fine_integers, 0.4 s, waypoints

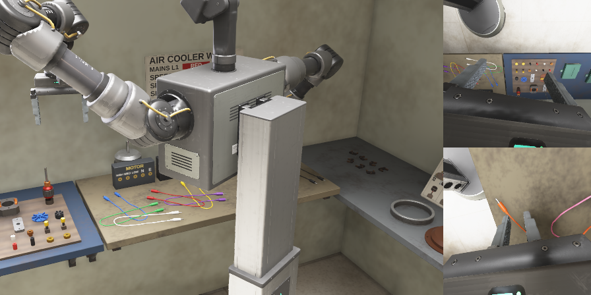R 195 -484 84, 10 18 -98, 89 -46 0, 26. L 359 302 506, 0 0 -100, 64 77 0, 110. Base. Camera -736 1063 969, 55 -74 -39, -80 -60 2
19525,-48382,8411,-25849,-15720,-2667,2563,35878,30207,50562,10740,29519,25,11000,0,0,0

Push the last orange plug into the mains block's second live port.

16639,-46552,8211,-23488,-18622,-2451,2563,35902,30265,50503,10740,29516,26,11000,-22,-1,-2
